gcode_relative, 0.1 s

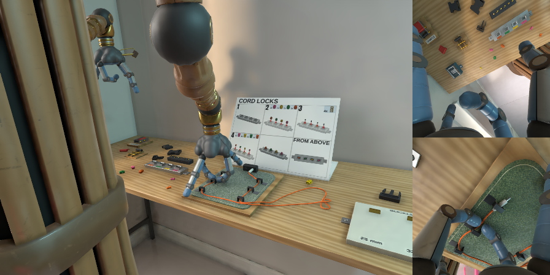R 474 -131 14, 1 -1 -100, -37 -93 1, 9, tips 0 -14 162, 146 0 157, 0 14 163, -146 0 158. L 578 341 344, 0 0 -100, 0 -100 0, 195, tips 0 110 179, 144 0 159, 0 -110 179, 26 0 114. Base. Camera -325 -431 419, 89 36 -27, 36 -93 -8

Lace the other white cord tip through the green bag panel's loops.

T1 G91 G1 X0.0 Y0.0 Z0.0 A0.0 B0.0 C0.0 S0.7
T1 M100 (thumb) 0.0 2.7 -0.5
T1 M100 (middle) 0.0 -3.1 0.3
